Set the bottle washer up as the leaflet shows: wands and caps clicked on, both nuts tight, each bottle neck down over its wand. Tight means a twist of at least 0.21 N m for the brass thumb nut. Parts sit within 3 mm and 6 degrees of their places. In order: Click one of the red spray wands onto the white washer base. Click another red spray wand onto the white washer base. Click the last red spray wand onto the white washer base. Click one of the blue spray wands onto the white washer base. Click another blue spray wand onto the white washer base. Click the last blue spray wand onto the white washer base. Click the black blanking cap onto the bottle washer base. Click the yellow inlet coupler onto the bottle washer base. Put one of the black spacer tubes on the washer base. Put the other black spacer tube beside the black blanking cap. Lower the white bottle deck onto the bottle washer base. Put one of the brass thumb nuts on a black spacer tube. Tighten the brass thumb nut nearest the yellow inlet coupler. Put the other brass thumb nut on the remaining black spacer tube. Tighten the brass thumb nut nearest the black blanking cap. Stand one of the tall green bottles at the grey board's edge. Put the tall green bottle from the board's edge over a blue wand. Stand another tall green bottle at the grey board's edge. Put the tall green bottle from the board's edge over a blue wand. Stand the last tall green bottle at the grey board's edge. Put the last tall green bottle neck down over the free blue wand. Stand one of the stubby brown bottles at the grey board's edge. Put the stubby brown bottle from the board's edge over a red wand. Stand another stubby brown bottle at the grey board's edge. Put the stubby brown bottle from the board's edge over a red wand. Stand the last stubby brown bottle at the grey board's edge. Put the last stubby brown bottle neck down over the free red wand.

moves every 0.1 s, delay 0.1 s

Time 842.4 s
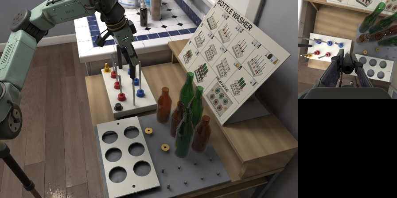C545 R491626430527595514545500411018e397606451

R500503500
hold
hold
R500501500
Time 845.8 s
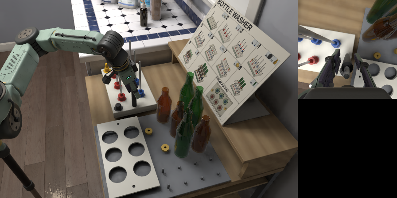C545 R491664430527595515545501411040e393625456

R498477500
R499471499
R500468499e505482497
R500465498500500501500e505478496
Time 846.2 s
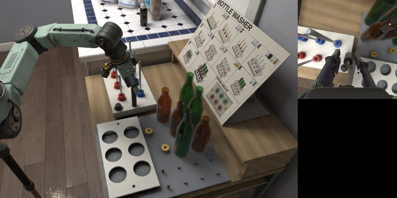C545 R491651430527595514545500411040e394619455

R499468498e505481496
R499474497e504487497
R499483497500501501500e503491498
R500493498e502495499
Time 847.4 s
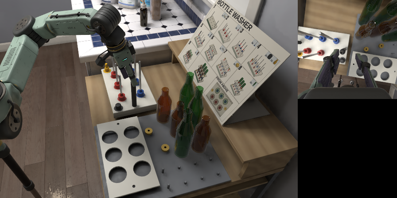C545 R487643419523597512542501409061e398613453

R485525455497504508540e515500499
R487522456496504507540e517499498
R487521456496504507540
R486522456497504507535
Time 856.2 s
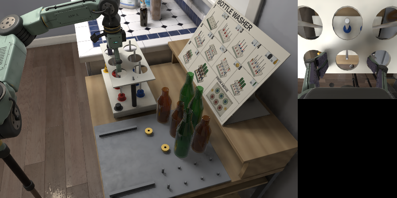C545 R471650459500600500530500405098e383612452

R500497501e499490497
R500500501500501500500e498490497
R500503501e498494498
R500504500e499497499
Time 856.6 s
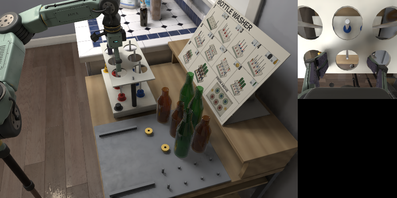C545 R471650459500600500529500404098e383608451

R500504500e499500500
R500504500
hold
hold
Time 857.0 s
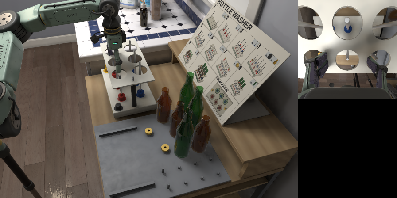C545 R471651459500600502529502404098e382607451

R500503500
R500504500
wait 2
R500500500500500500500
hold
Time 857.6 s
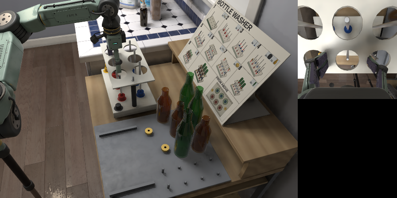C545 R471651459500600502529502404098e382608451

hold
hold
R500500500500500500514
R500500500500500500511
hold
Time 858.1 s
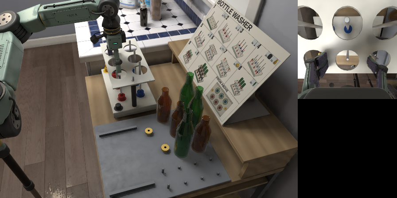C545 R471651459500600502529502404100e382608451

hold
hold
hold
hold
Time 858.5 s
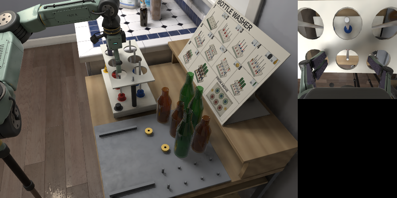C545 R471651459500600502529502404109e382608451

hold
R500494501498500501500
R500487502497500501500
R500485502
R500486501
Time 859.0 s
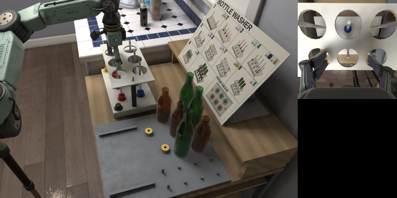C545 R471647460500600500529500404109e384606451

R500492500
hold
R500500500
hold
R501499498500500499460
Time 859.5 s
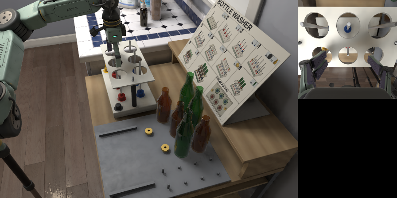C545 R471645460499600500529500404109e384606451

R507495489498501499460e503496499
R513491477497501498460e509495499
R519486465495502497460e513495499
R522483458494502496460e515495499
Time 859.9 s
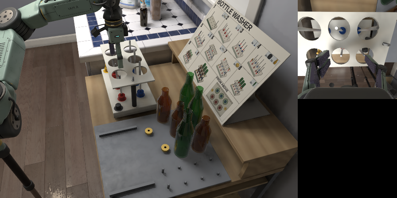C545 R476641450503600495527495404088e387604450

R523482456494502495460e517495499
R524483455494503495500e519496499
R522487455494503496500e519497498
R520492455494502496500e519498498
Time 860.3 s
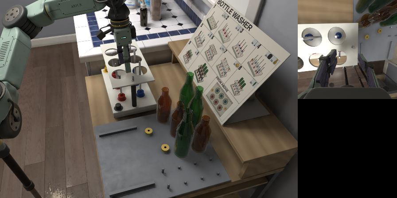C545 R486634431509599487523485404051e396601450

R520502456496502498500e520501499
R520514459e523500498
R520528465501500501500e523502498
R517538472503498502500e523504498
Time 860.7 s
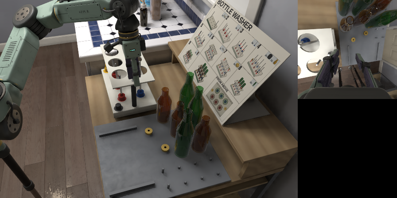C545 R495639413510598485521483404048e406601449

R514544476504498503500e523506498
R512545480505498503500e523506497
R511546484505498503500e524507496
R511547488505498503500e525509496
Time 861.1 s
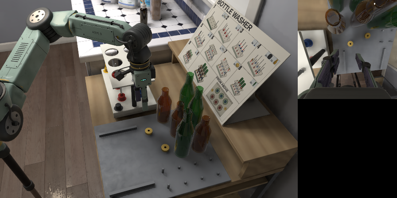C545 R501659404505600492525491404048e417604447

R511548488506498503500e528510494
R510546487506498503500e528511493
R506536491504498502500e519511496
R502524497e508508499
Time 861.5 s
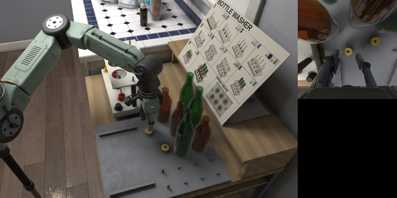C545 R506679399499600500528500404048e428609445

R500512499
hold
R500500500
hold
R500501500
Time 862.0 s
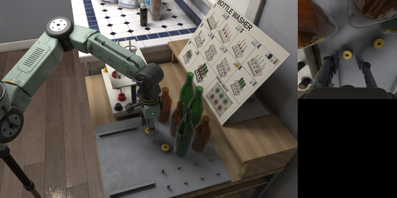C545 R506682399500600500528500404048e429610445

R499504500
R498508500
R499510500
R500509500
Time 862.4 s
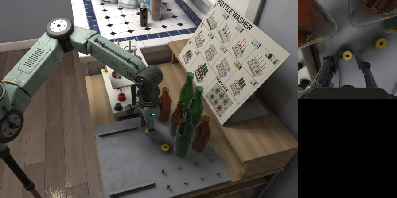C545 R505685399500600500528500404048e429612446

R500505500
hold
R500500500
hold
R500500500500500500475
hold
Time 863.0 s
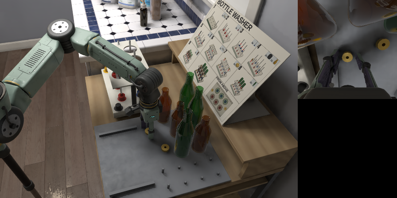C545 R505686399500600500528500404046e429612446

hold
hold
hold
hold
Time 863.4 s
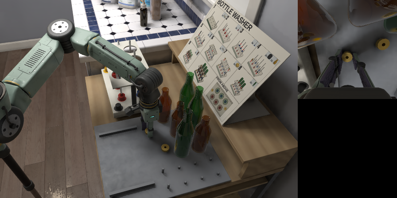C545 R505686399500600500528500404028e429612446

hold
R500500500500500500494
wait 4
R500486501500499500500
R500470503501497501500e497483496
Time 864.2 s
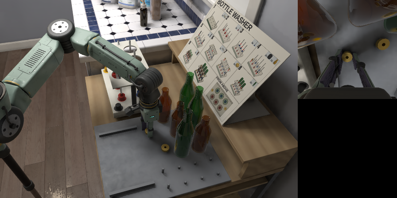C545 R505684399500600500529500404028e428611446

R501454509502491501500e496480495
R502444517503484502500e496484496
R503439524505477502500e499483494
R504437528507472502500e502481491
